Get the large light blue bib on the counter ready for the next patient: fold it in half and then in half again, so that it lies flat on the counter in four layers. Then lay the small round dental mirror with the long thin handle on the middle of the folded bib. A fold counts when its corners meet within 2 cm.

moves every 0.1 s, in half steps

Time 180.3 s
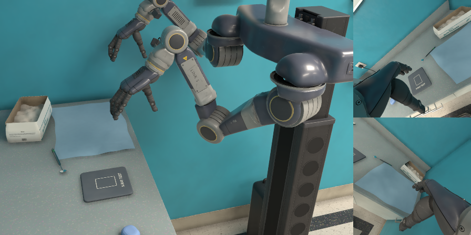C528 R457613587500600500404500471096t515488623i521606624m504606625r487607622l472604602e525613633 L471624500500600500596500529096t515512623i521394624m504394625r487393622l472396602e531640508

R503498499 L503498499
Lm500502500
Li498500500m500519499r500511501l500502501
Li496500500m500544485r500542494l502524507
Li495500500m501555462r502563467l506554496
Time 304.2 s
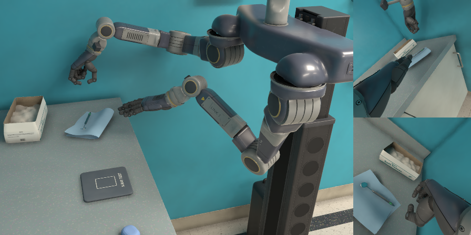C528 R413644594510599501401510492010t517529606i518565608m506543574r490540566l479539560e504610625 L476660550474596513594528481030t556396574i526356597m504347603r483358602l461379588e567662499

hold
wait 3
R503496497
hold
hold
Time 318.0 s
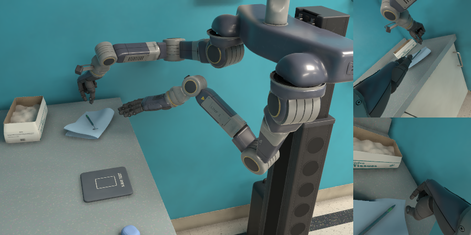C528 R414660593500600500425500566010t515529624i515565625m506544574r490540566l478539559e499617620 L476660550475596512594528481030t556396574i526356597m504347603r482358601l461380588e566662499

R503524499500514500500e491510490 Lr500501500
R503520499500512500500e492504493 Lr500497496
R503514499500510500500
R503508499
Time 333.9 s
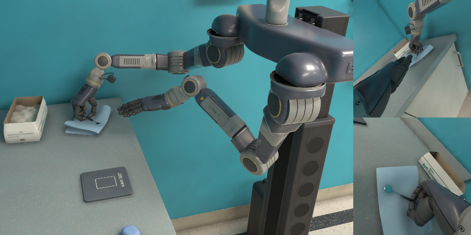C528 R414675580506600498423504436000t518536606i519555608m507543573r490540565l479539558e504629618 L476660550475596512594528481030t556396574i526356597m504347603r483358601l461380588e565663499

Rm500500497r500500497l501500497
Ri500496498m500500497r500500497l501501498 Lr500501500
Rm500500497r500500497l501501498 Lr500497496
Rm500500497r500500497l500500498
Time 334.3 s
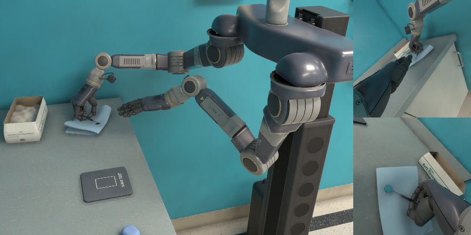C528 R414675580506600498423504436000t518536606i519555608m507543570r490540561l479540555e504629618 L476660550475596512594528481030t556396574i526356597m504347603r483360603l461380588e565663499

Rm500500497r500500497l500500498
hold
R503492499m500500497r500501498l500501498 L497502501500502500500r499497496
R503484499 L492506504500504500500
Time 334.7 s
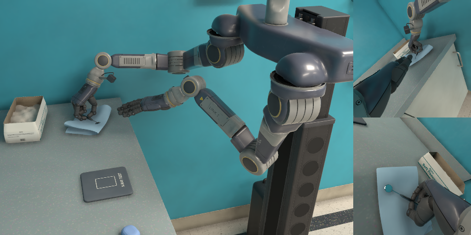C528 R414674580506600498423504436000t518536606i519555608m507544566r490541558l479540553e504629618 L475661550475596513594527480030t556396574i526356597m504347603r483358601l461380588e565662499

R503480499 L488508504500506500500
R503478499m500501499r499501499 L487510506500506500500
R503476499 L485512507500508500500
R503476497500502500500 L480512508502508501500
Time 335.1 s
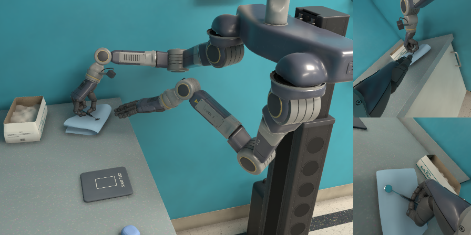C528 R414669580506600498423504436000t518536606i519555608m507544564r490542557l479541552e503627619 L471663552476596514593527475030t556396574i526356597m504347603r482358601l461379588e563662499

R502484494502514501500 L478514509501510503500
R500490494503526499500 L475516510499510502500
R501494492503532497500e502490507 L475516510500510500500
R501496492503532497500e500488506 L477514511502510501500
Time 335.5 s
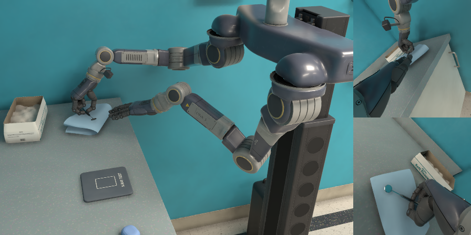C528 R414668578507600499412506453000t518536606i519555608m507544564r490542557l478541552e504626620 L465667554477596516591527467030t556396574i526356597m504347603r482358601l461379588e560661500

R501494492503532499500e499490504 L479514509502510501500
R502494490501532498500 L482512508500508500500
R502494490501530496500 L485510505500506500500
R502494490503530497500 L487506506502506501500
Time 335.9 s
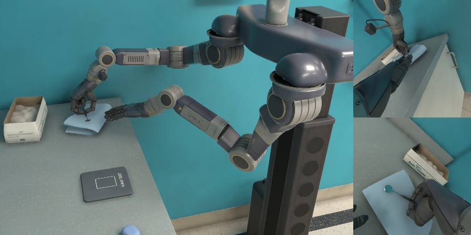C528 R414667577509600498404508475000t518536606i519555608m507544564r490542557l478541552e503624621 L461670556478596517588527462030t556396574i526356597m504347603r482358601l461379588e557660500

R503494491503532497500 L490506505500504500500
R503496492501530496500 L493504502499504502500
R502496494501518498500
L503500499
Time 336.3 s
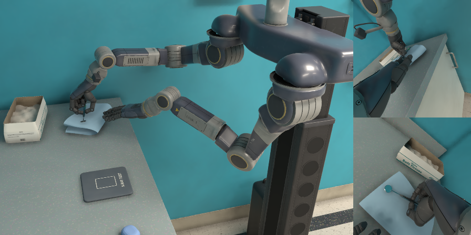C528 R414667575510599497401510492000t518536606i519555608m507544564r490542557l478541552e501623620 L459671557478596518587528460030t556396574i526356597m504347603r482358601l461379588e555660501

Ll500501501
hold
L502500501l499498497
L497510501l499496495
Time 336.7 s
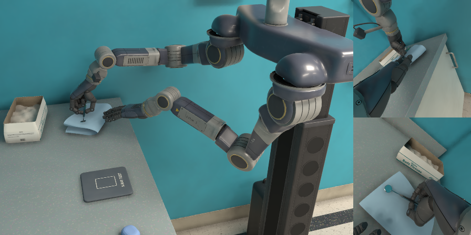C528 R414667575510599498401510492000t518536606i519555608m507544564r490542557l478541552e501623620 L459671557478596518587528460030t556396574i526356597m504347603r482358601l461381590e555660500

L492520504
L490524505
L487524506
L485524505
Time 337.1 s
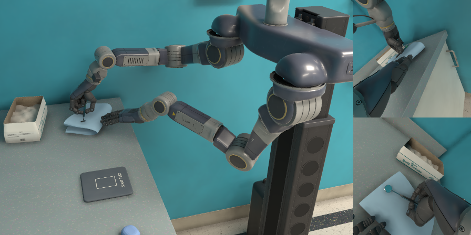C528 R414667575511599498401510492000t518536606i519555608m507544564r490542557l478541552e501623620 L456677559478596517587528460030t556396574i526356597m504347603r482358601l460379588e554660500

L486522503
L487522501
L487522500
L489520500l500501501
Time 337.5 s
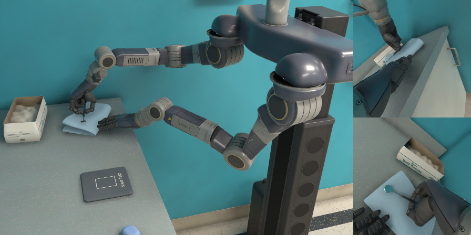C528 R414667575511599498401510492000t518536606i519555608m507544564r490542557l478541552e501623620 L453683559478596518587528460030t556396574i526356597m504347603r482358601l460379588e552659500

L494516500l500498497
L496512499r500497496
L498510499r500501500
Lr500500499
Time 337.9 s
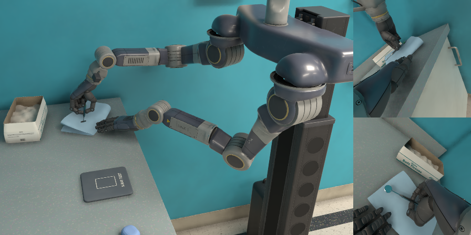C528 R414666575510599498401510492000t518536606i519555608m507544564r490542557l478541552e501623620 L451684560476595518587529460030t556396574i526356597m504346602r483357600l461379588e552659500

L503506499r500500499
Lr500500498
L503506497r500500497
L503504497m500501500r499499496
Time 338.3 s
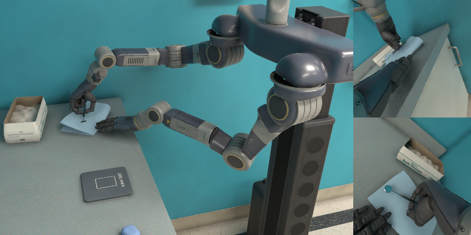C528 R414667575511599498401510492000t518536606i519555608m507544564r490542557l478541552e501623620 L451685559476595518587529460031t556396574i526356597m504346601r483356598l461379588e552659500

R500498500500502500500 L502492494500504496500r499498493
R499498504501504498500 L504476495500508496500m500502502r499497495
R496496505501506498500 L506462502r500498499
R496496505499508497500 L507458511m500500501r500497499
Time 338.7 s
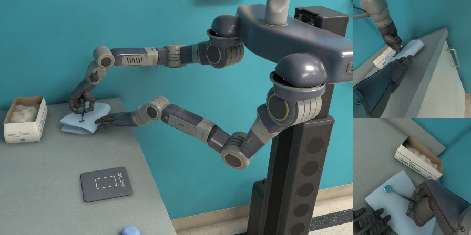C528 R413667576512599497401512496000t518536606i519555608m507544564r490542557l478541552e500622619 L452679560479596519586527457030t556396574i526356597m504347602r482353593l461379588e550658500

R495496507499506497500e489490496 L509462529r500502505
R495496507501506498500e490486498 L512468543
R496496505501506498500e491492497 L511482551e499476532
R497496503501504498500 L509494550e498476529
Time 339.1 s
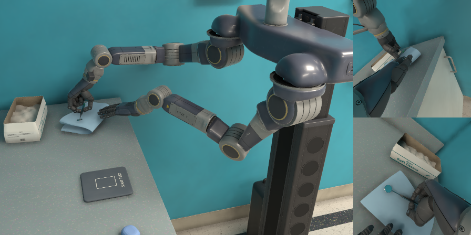C528 R412666578514599496401514500000t518536606i519555608m507544564r490542557l478541552e499620619 L453674570479596518586527457030t556396574i526356597m504347602r482355597l461379588e549654506

L505502538
L501508522
L498512510l500501501
L497516503l499498497
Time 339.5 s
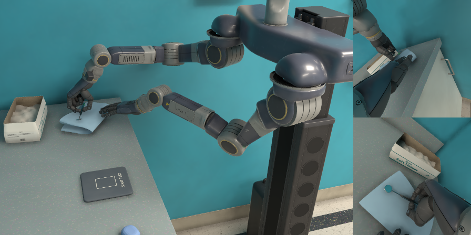C528 R411666578514599497401514501000t518536606i519555608m507544564r490542557l478541552e498620619 L453677574479596518586527457030t556396574i526356597m504347602r482355598l461380589e548651508

L491518501
L489518500
L489518500
L489520500
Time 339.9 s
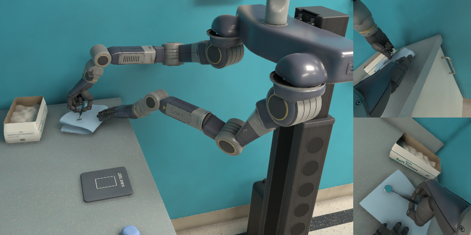C528 R411666578514599497401514500000t518536606i519555608m507544564r490542557l478541552e498620619 L450681575479596518586527457030t556396574i526356597m504347602r482355598l460379588e546651508

L489516500
R503498499 L493514502
L496512500
L500510500
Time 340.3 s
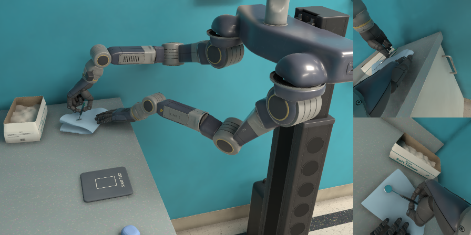C528 R411666578514599497401514500000t518536606i519555608m507544564r490542557l478541552e498620619 L448684575478596519586528457031t556396574i526356597m504346601r482355597l460379588e545650508

Lm500501501
Lr501501500
hold
Lm500502502r501501501
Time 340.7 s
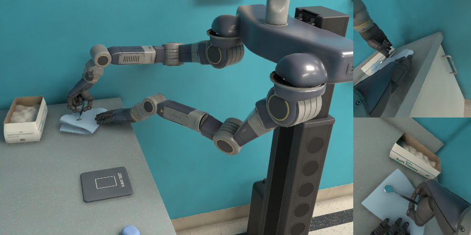C528 R411666578514599497401514500000t518536606i519555608m507544564r490542557l478541552e498620619 L448685575478596519586528457031t556396574i526356597m504345600r483355596l460379588e545650508

hold
R501488503501500503500 Lm500503503l500501501
R500474511502496505500 Lr500502502l500498497
R493466525506492507500 Lm500503504
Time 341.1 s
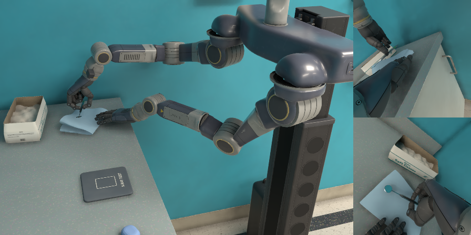C528 R411663580512599498401512499000t518536606i519555608m507544564r490542557l478541552e499619619 L448685575478596519586528457030t556396574i526356597m505346601r483355597l461380589e545650508

R484464539509488510500 Ll499497495
R476466547512486513500 Lm499503504r500501502l499497496
R472472552516486514500
R476478549515488512500e505482508 Lm500504504l500498497
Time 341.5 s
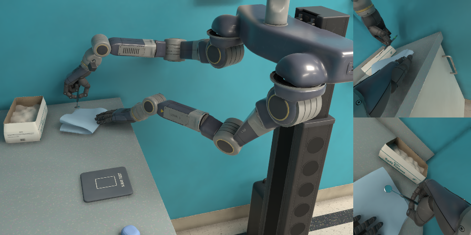C528 R404656591502600509401503489000t518536606i519555608m507544564r490542557l478541552e500617621 L448685575478596519586528457031t556396574i526356597m504346601r482355597l460379588e545650508

R482484538512490509500 Lm500504504r500502502l500501501
R490490522508494507500 Ll500498497
R495494507
hold
